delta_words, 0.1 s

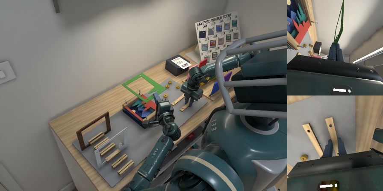R 279 872 858, -1 100 0, 71 1 -70, 17. L 76 696 727, -27 -1 96, 1 -100 0, 1. Base. Camera 1694, 2 69 72, 100 -3 0

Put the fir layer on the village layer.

R right 0 tipaway 0 close 17 L right 1 down 37 near 2 tipaway 0 close 1
